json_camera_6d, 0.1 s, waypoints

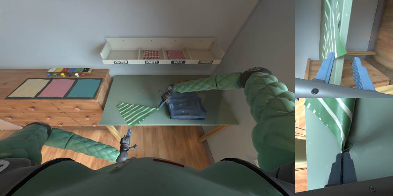R 124 82 964, -49 78 39, -11 -49 86, 2. L -155 294 851, 10 -55 83, -10 83 56, 35. Base. Head 0 52. Camera 1621, 0 -61 -79
{"right": {"position": [0.124, 0.082, 0.964], "rotation": [-0.867, -0.380, -0.324, -0.106, -0.494, 0.863], "gripper": 0.002}, "left": {"position": [-0.155, 0.294, 0.851], "rotation": [0.990, 0.136, -0.031, -0.096, 0.825, 0.557], "gripper": 0.035}, "base": [0.000, 0.000, 0.000], "head": [0.000, 0.906]}

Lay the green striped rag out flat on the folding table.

{"right": {"position": [0.123, 0.081, 0.964], "rotation": [-0.863, -0.387, -0.326, -0.109, -0.487, 0.867], "gripper": 0.003}, "left": {"position": [-0.153, 0.297, 0.856], "rotation": [0.990, 0.136, -0.026, -0.096, 0.809, 0.580], "gripper": 0.036}, "base": [0.000, 0.000, 0.000], "head": [0.001, 0.905]}
